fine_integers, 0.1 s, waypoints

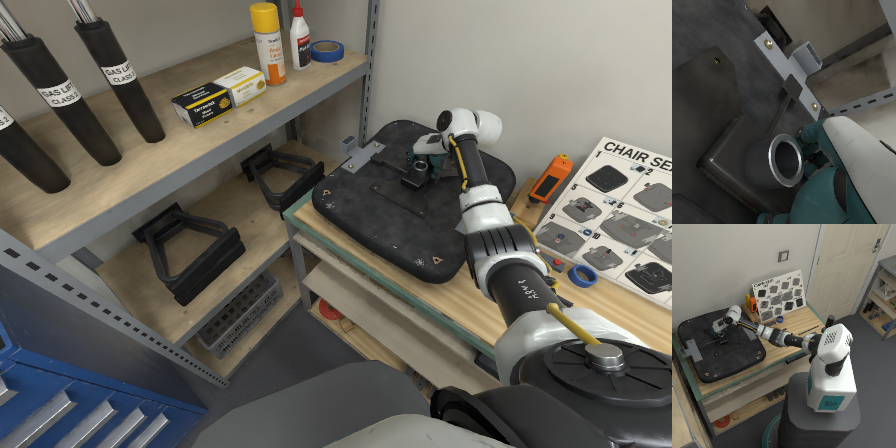R 599 -498 124, 13 -22 -97, 85 52 0, 52, tips 16 13 124, 21 79 125, 4 79 125, -13 79 121, -27 75 109. Base. Head -20 50. Camera 75 -33 677, 59 -22 -78, -34 -94 0
59921,-49803,12404,14221,25382,-1843,5189,1551,1256,12449,2073,7941,12528,423,7948,12532,-1255,7931,12128,-2710,7459,10916,0,0,0,-3480,8734

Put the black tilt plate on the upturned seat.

59753,-49730,12566,14333,25350,-1981,3698,1475,4762,11550,2026,5918,12132,411,6766,12236,-1256,7451,12061,-2700,7445,10915,12,5,0,-3401,8738
